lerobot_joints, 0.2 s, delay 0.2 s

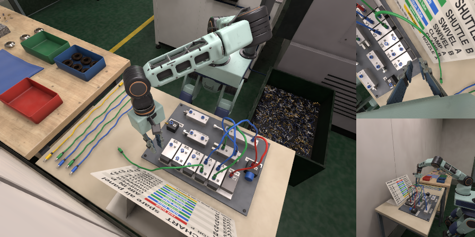R joints -36 56 -70 88 66 79 -115, 592 9 995, 7 20 -98, 95 -31 0, 22. Torso joints 379. Base. Camera 860 223 1651, -51 -25 -82, -49 87 4
{"j1.pos": -36.2, "j2.pos": 56.1, "j3.pos": -69.6, "j4.pos": 88.3, "j5.pos": 65.6, "j6.pos": 79.0, "j7.pos": -115.4, "grip.pos": 16, "t1.pos": 379.2, "forward.pos": 0.0, "left.pos": 0.0, "turn_left.pos": 0.0}

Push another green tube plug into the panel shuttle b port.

{"j1.pos": -32.7, "j2.pos": 65.3, "j3.pos": -73.6, "j4.pos": 76.1, "j5.pos": 57.2, "j6.pos": 79.6, "j7.pos": -109.5, "grip.pos": 16, "t1.pos": 379.3, "forward.pos": 0.0, "left.pos": 0.0, "turn_left.pos": 0.0}
